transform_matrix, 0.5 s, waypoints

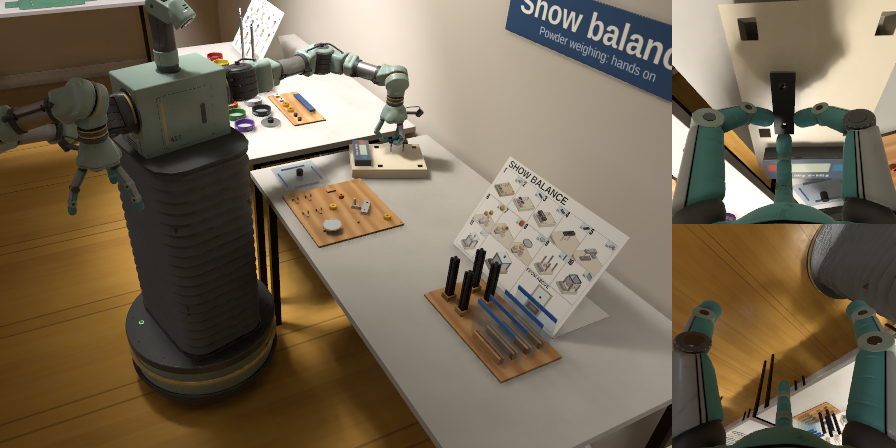R 339 -327 305, 0 0 -100, 0 100 0, 142, tips 0 -82 147, 71 41 147, -71 41 147. L 222 719 70, 0 2 -100, 99 -17 0, 24, tips 0 21 132, 19 -10 133, -16 -9 132. Base. Camera 1520 -663 1029, -62 54 -58, 64 77 2
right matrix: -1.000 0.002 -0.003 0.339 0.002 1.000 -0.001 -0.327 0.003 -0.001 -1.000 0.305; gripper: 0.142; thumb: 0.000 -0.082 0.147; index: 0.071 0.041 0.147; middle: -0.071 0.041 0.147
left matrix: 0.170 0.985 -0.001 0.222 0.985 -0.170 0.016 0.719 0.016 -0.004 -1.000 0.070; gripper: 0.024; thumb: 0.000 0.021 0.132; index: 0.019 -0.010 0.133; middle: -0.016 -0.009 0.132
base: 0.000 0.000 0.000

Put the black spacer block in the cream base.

right matrix: -1.000 0.003 -0.003 0.339 0.003 1.000 0.000 -0.328 0.003 0.000 -1.000 0.305
left matrix: 0.158 0.987 -0.006 0.221 0.987 -0.158 0.025 0.718 0.024 -0.009 -1.000 0.063; gripper: 0.009; thumb: 0.000 0.018 0.131; index: 0.016 -0.007 0.131; middle: -0.015 -0.009 0.130
